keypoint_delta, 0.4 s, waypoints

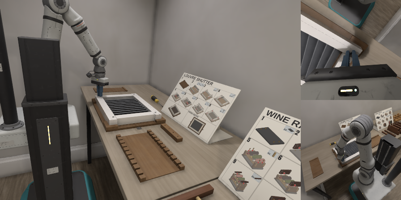R -308 377 1134, 0 100 0, -89 0 46, 7. Base. Camera 445, 3 32 95, 100 -9 0

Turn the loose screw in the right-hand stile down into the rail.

R500500500513500493487500507 B500500500
